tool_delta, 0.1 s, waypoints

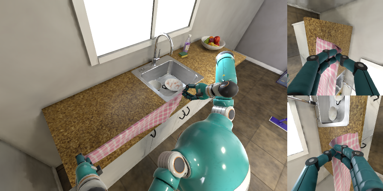R 269 541 520, -46 69 55, 44 72 -53, 0, tips 0 -6 146, 12 4 146, -12 4 147. L -196 540 142, -45 69 57, -43 -72 53, 0, tips 0 9 145, 12 -3 146, -12 -2 146. Camera 1722, 4 74 67, 100 -5 0

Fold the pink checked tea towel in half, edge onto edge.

R500499503500500500500t500530481i500477488m500476486 L500500501501500500500t500472483i500520488m500522487
